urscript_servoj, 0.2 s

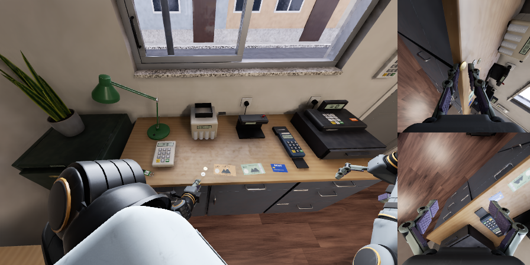R joints 56 0 59 0 -114 0, 641 -217 261, 0 0 -100, 0 100 0, 106. L joints -44 -2 113 -44 -25 -22, 345 278 14, 73 30 -61, 45 45 77, 19. Torso joints 887. Camera 113 55 743, 51 48 -71, 68 -73 0
servoj([0.9687, -0.0004, 1.0249, -0.0022, -1.9931, -0.0013]) # right
rq_move(0) # right
servoj([-0.7688, -0.0336, 1.9806, -0.7751, -0.4382, -0.3871]) # left
rq_move(208) # left
set_torso([0.887])

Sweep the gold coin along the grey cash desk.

servoj([0.9700, -0.0008, 1.0217, -0.0025, -1.9917, -0.0012]) # right
servoj([-0.7761, -0.0330, 2.0048, -0.7506, -0.4497, -0.4132]) # left
rq_move(209) # left
